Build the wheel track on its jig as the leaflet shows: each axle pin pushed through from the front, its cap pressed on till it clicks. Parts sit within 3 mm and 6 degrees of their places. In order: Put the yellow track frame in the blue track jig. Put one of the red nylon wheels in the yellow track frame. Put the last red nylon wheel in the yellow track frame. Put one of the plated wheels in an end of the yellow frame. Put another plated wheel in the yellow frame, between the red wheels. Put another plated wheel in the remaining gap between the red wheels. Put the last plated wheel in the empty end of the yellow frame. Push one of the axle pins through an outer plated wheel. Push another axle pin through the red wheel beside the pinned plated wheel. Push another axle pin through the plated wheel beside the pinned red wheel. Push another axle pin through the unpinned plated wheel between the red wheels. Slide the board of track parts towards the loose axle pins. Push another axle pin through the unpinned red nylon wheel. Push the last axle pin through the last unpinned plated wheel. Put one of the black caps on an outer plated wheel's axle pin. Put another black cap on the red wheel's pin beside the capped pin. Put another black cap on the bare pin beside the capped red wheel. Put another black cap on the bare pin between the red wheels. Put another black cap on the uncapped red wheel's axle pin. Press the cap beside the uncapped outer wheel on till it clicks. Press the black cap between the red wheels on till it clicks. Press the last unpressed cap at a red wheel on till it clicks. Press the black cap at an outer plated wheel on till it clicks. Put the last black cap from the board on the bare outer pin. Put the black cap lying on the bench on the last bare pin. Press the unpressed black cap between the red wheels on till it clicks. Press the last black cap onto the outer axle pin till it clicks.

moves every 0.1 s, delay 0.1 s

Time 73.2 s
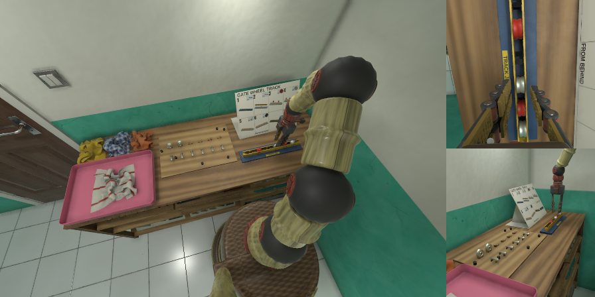C558 R579704388500600500475500597032e559555321

R454494502
R450496502
R449496502
R449496502
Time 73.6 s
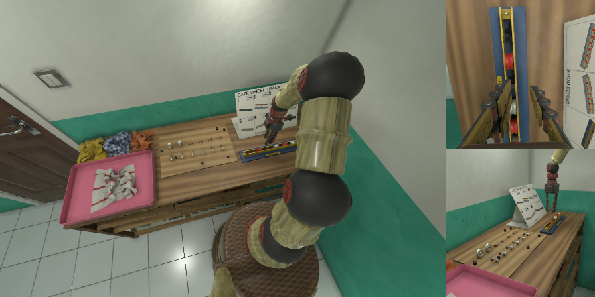C558 R560702389501600500475501597032e549554320

R450497502
R450497502
R450498502
R450499502
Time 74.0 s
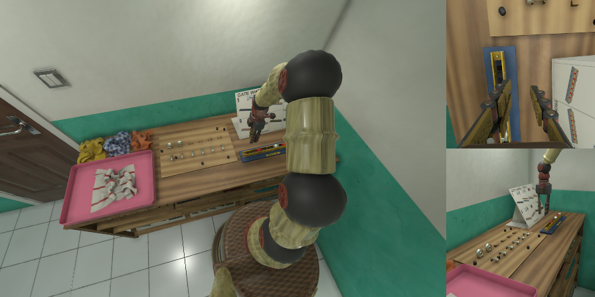C558 R538701391501600499475501597032e539554321

R450499501
R450499501
R450499502
R450500501
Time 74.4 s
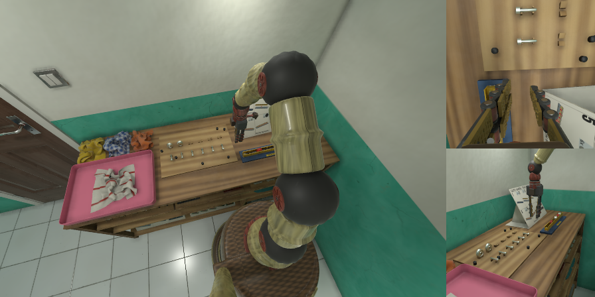C558 R517701392501600499475501597032e529555322

R450500501
R451499501
R451499502
R452500501
